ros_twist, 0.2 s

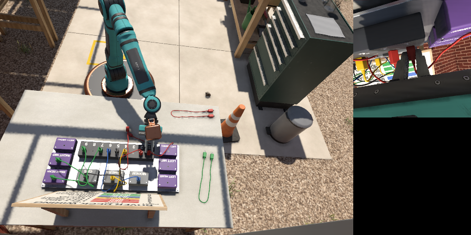R 753 402 911, 85 13 -51, -15 99 0, 16. Camera 1151 457 1889, -53 4 -85, -15 98 14

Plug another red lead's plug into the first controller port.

twist: {linear: {x: -0.005, y: -0.001, z: 0.008}, angular: {x: -0.02, y: 0.00, z: 0.00}}
gripper: {position: 0.031}
